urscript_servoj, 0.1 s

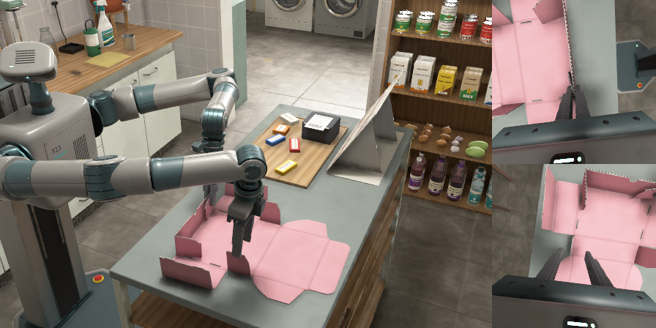R joints 106 6 -107 38 -65 99 -151, 766 -106 105, -11 0 -99, -3 100 0, 56. L joints 99 38 -89 110 -78 80 -14, 562 101 52, 1 -24 -97, -100 -5 0, 7. Torso joints 585. Base. Camera 1211 -1044 992, -35 77 -52, 91 41 -1
servoj([1.8564, 0.0996, -1.8691, 0.6628, -1.1323, 1.7256, -2.6318]) # right
rq_move(144) # right
servoj([1.7309, 0.6552, -1.5500, 1.9258, -1.3558, 1.3989, -0.2515]) # left
rq_move(241) # left
set_torso([0.585])
set_base([0.000, 0.000, 0.0000])

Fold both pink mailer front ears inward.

servoj([1.8416, 0.1149, -1.8718, 0.6977, -1.1380, 1.7012, -2.6167]) # right
rq_move(176) # right
servoj([1.7292, 0.6561, -1.5488, 1.9244, -1.3539, 1.3973, -0.2541]) # left
rq_move(253) # left
set_base([0.000, 0.000, -0.0006])
